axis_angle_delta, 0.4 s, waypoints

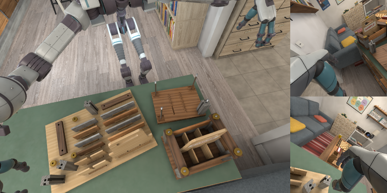R 941 -604 988, -1 0 -100, 98 -18 -1, 53, tips 22 21 153, 34 95 155, 9 95 155. L 680 498 1046, 0 1 -100, -100 -1 0, 119, tips 21 14 152, 30 -130 154, 6 -130 154. Camera 1088 -155 1523, -49 11 -86, 34 94 -7

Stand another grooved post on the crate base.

right position: 0.0 0.0 -8.8; rotation: -0.84 -0.50 0.21 0.3; gripper: 5.4; thumb: 0.0 0.0 0.0; index: 0.0 0.0 0.0; middle: 0.0 0.0 0.0
left position: 0.0 0.0 0.0
